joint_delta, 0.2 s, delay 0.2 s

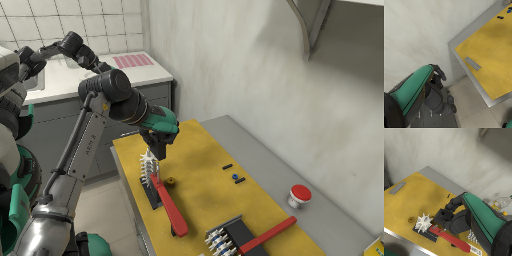R joints 148 66 -101 121 99 -79 58, 440 -171 265, 0 18 -98, 100 5 1, 16, tips 15 30 124, 23 61 126, 6 62 125, -10 42 56, -22 42 51. L joints 127 74 -83 131 87 -90 57, 417 218 210, 0 0 -100, -100 0 0, 28, tips 16 -17 107, 16 -77 107, 6 -44 74, -10 -40 66, -22 -39 60. Torso joints 214. Base. Camera 299 -564 613, 42 69 -59, 87 -49 6

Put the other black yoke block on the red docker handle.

R512524501516495467515485t502523493i499487496m500490496r500500500l500500500 L501500500500500499500499t500500500i500501500m500500500r500500499l500500500
